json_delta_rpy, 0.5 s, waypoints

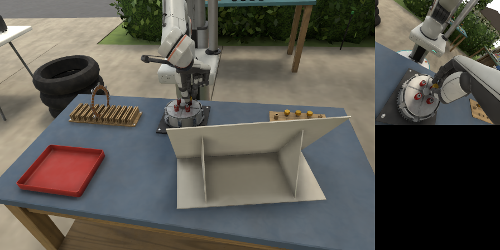R 508 130 102, 0 0 -100, -99 14 0, 10, tips 24 51 176, 33 83 177, 9 80 177, -14 61 80, -31 59 72. Base. Camera 1305 315 636, -75 -19 -64, -19 98 -7

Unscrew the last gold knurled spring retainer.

{"arm": {"position": {"x": -2.3, "y": 0.8, "z": 0.7}, "rotation": {"roll": -0.5, "pitch": 0.6, "yaw": 62.8}, "grip": 0.00, "thumb": {"thumb_x": -4.3, "thumb_y": 23.4, "thumb_z": -9.4}, "index": {"index_x": -2.0, "index_y": -10.9, "index_z": -3.8}, "middle": {"middle_x": -0.4, "middle_y": -8.6, "middle_z": -3.4}, "ring": {"ring_x": -0.2, "ring_y": 0.4, "ring_z": -0.3}, "little": {"little_x": 0.8, "little_y": -0.5, "little_z": 0.5}}, "base": {"forward": 0.0, "left": 0.5, "turn_left": 0.0}}
